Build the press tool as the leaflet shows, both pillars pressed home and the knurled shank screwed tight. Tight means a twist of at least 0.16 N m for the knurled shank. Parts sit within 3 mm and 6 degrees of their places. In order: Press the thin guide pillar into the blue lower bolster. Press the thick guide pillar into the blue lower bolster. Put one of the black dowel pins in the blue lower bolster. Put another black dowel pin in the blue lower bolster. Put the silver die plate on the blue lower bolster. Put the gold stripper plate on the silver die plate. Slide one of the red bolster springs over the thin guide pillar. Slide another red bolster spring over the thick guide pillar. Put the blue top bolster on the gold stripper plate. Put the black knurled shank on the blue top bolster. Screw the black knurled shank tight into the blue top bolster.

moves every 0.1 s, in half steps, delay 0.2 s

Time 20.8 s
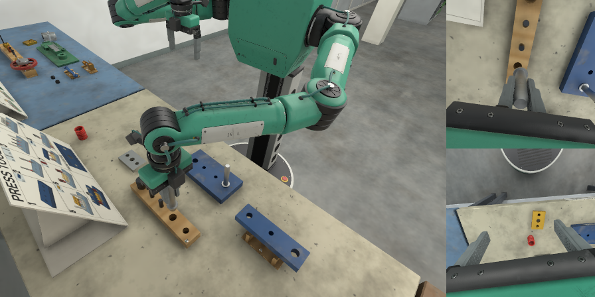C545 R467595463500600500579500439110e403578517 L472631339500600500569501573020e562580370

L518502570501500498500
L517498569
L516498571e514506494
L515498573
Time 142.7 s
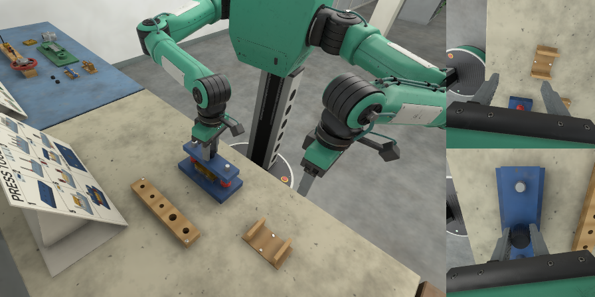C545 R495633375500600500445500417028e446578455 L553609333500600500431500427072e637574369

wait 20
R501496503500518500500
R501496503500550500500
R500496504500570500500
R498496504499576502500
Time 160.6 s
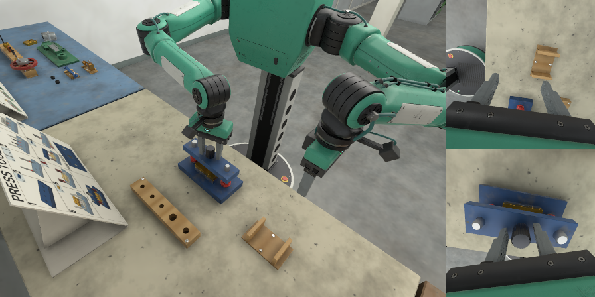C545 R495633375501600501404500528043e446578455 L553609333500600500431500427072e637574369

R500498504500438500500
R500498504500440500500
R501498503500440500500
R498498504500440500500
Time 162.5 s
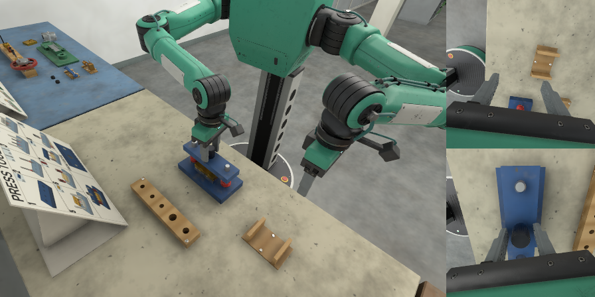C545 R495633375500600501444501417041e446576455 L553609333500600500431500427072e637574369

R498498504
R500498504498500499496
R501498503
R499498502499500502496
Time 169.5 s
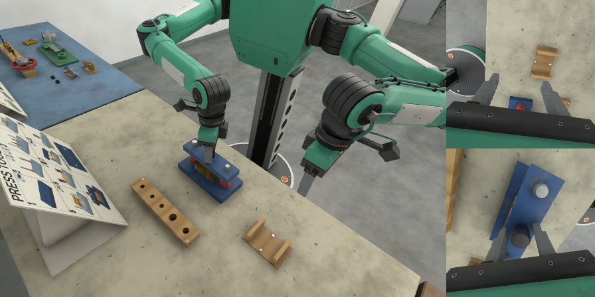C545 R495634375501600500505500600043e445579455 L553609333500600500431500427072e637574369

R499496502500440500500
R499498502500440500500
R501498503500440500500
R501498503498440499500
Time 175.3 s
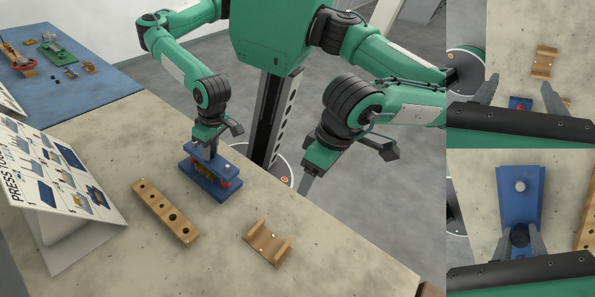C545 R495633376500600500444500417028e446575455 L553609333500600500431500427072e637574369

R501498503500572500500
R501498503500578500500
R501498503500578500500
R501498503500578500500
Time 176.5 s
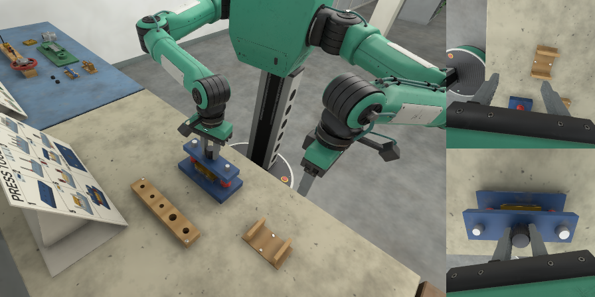C545 R495634375501600500423500564028e446577455 L553609333500600500431500427072e637574369

R498498504500578500500
R498498504500578500500
R498498504500578500500
R498498504500578500500
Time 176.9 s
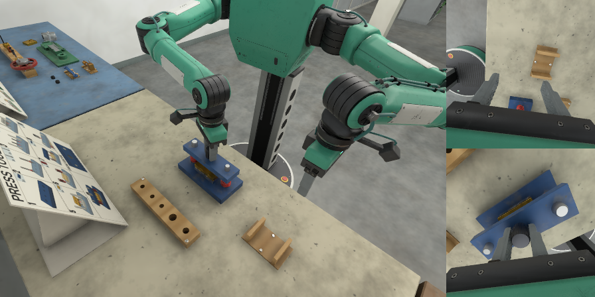C545 R495634375501600500472500596028e445577455 L553609333500600500431500427072e637574369

R498498504500578500500
R498498504500578500500
R498498504500578500500
R500498504500562500500
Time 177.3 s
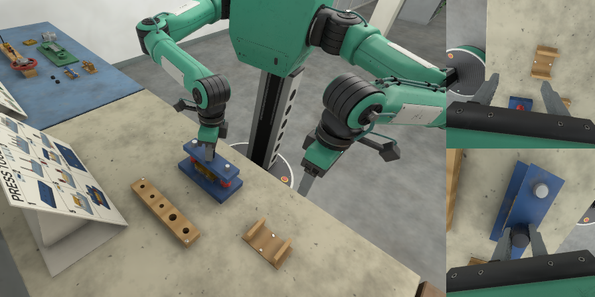C545 R495634375501600500531500595028e445578455 L553609333500600500431500427072e637574369

R501498503500528500500
R501498503500506500500
hold
hold
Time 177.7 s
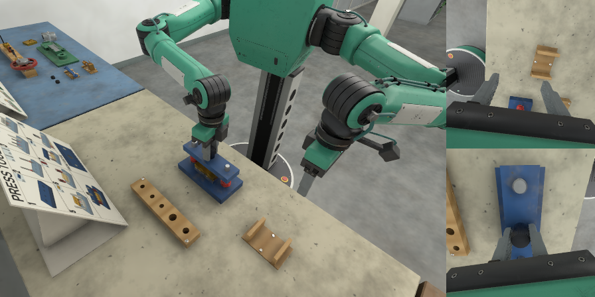C545 R495634375500600499556500583028e445578455 L553609333500600500431500427072e636574369

R501498503500500500515
hold
hold
hold
R498498504
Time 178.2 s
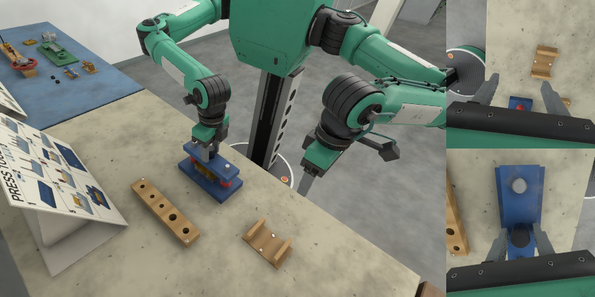C545 R495634375500600500556500583043e446578455 L553609333500600500431500427072e637574369

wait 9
R501498503500486500500
R501498503500462500500
R500498504500444500500
R498498504498440499500
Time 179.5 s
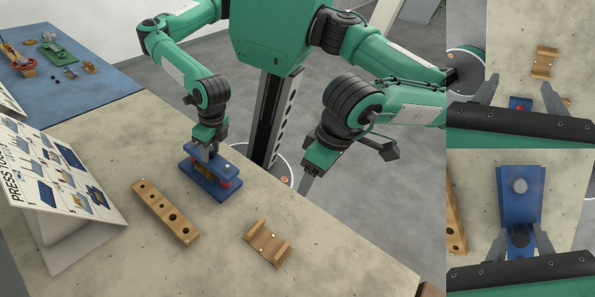C545 R495634375500600500549500587043e446578455 L553609333500600500431500427072e637574369

R498498504498440499500
R498498504500438500500
R501498503500438500500
R501498503500440500500
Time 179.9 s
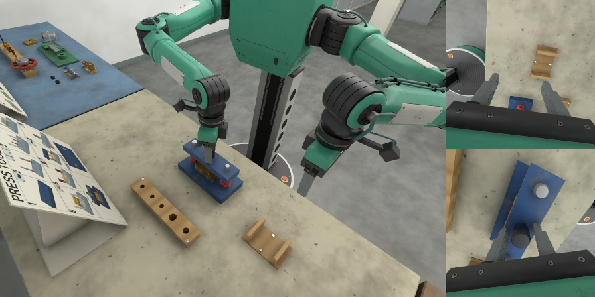C545 R495634375501600499505500600043e445578455 L553609333500600500431500427072e637574369

R500498504500440500500
R500498504500440500500
R500498504500440500500
R498498504500440500500
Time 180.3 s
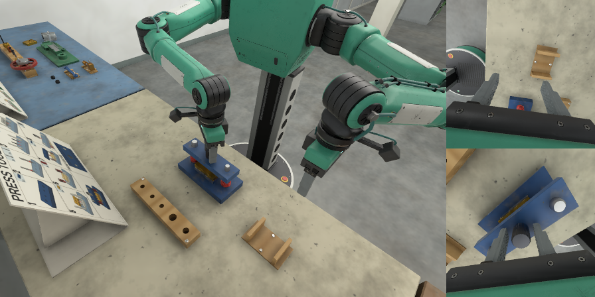C545 R495634375501600500459500591043e445577455 L553609333500600500431500427072e637574369

R499496502498440499500
R501496503498440499500
R501498503500440500500
R501498503500440500500
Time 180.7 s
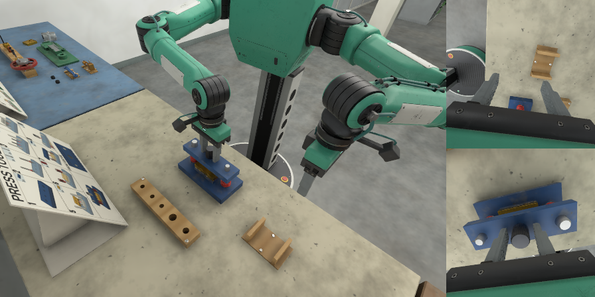C545 R495634375501600500423501564043e445576455 L553609333500600500431500427072e637574369

R500498504500438500500
R500498504498438499500
R498498504498440499500
R498498504500440500500
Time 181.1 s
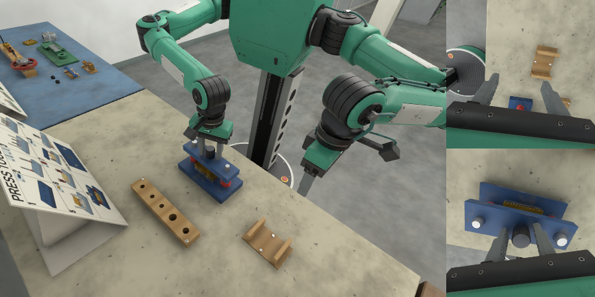C545 R495634376501600501402500522043e446576455 L553609333500600500431500427072e637574369

R498498504500440500500
R501498503500440500500
R501498503500440500500
R499498502500440500500
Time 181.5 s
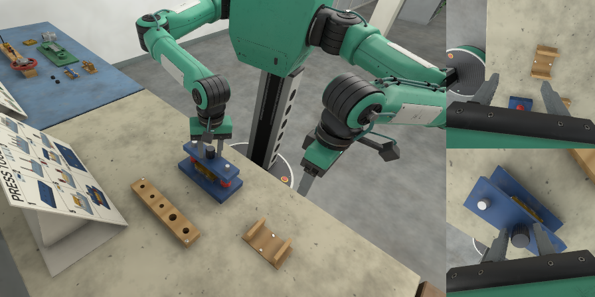C545 R495634376500600501403501476043e446575455 L553609333500600500431500427072e637574369

R499498502498440499500
R500498504498438499500
R500498504500438500500
R500498504500454500500
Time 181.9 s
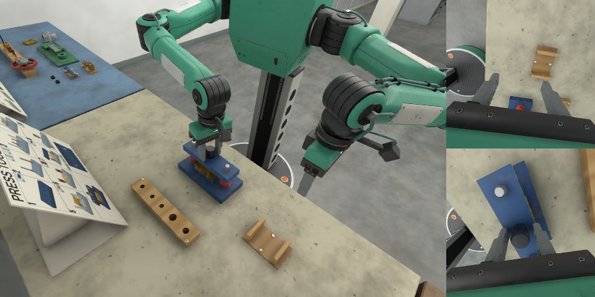C545 R495634375500600501424501435043e446575455 L553609333500600500431500427072e637574369

R501498503500478500500
hold
hold
R498498504
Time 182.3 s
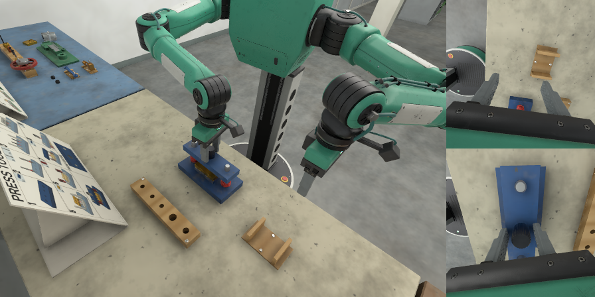C545 R495634375500600501445501417043e446574455 L553609333500600500431500427072e637574369

hold
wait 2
R500498504500500500496
hold
R499496502500500500496
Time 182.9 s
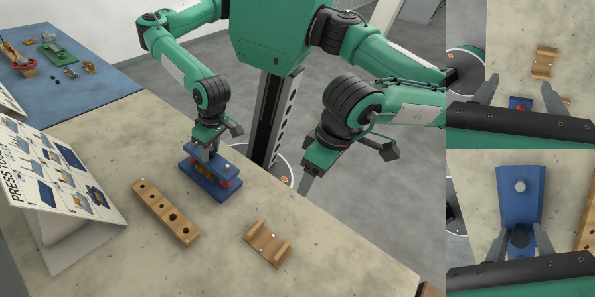C545 R495634376500600501444501417039e446574455 L553609333500600500431500427072e637574369

R499496502
R501498503498500499496
hold
R500498504499500502496
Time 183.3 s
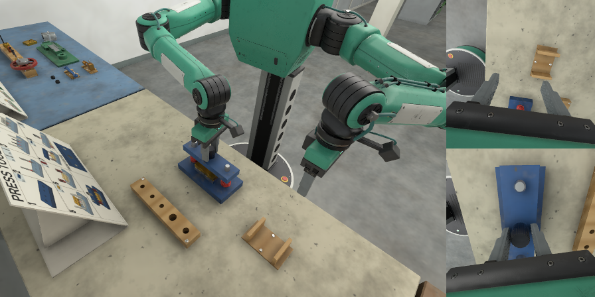C545 R495634375500600501444501417031e446574455 L553609333500600500431500427072e637574369

hold
R500498504500500500496
hold
hold
hold
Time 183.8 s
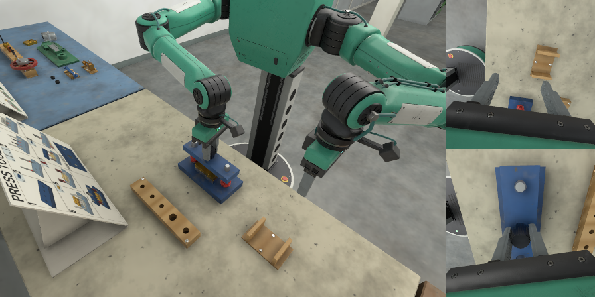C545 R495634375500600501444500417028e446574455 L553609333500600500431500427072e637574369

hold
R498498504
hold
hold
hold
hold
hold
hold
hold
R501498503
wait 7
R499498502500518500500
R499498502500550500500
R500498504500572500500
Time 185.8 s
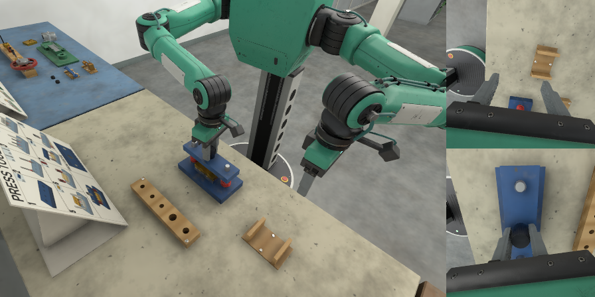C545 R495634375500600501440500420028e446574455 L553609333500600500431500427072e637574369

R500498504500578500500
R500498504500578500500
R500498504500578500500
R500498504500578500500
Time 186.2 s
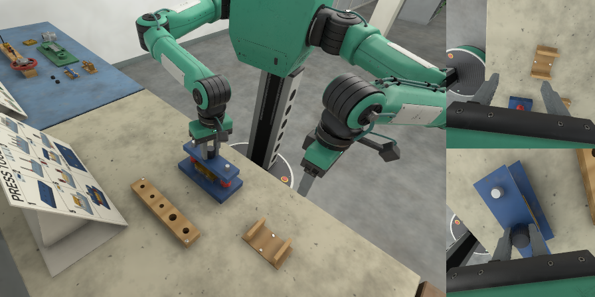C545 R495634375500600501406500465028e446575455 L553609333500600500431500427072e637574369

R501498503500578500500
R501498503500578500500
R501498503500578500500
R500498504500578500500
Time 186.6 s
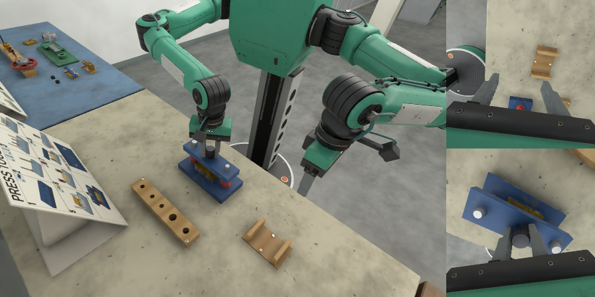C545 R495634375500600501403500524028e446575455 L553609333500600500431500427072e637574369

R500498504500578500500
R500498504500578500500
R499498502500578500500
R499498502500578500500
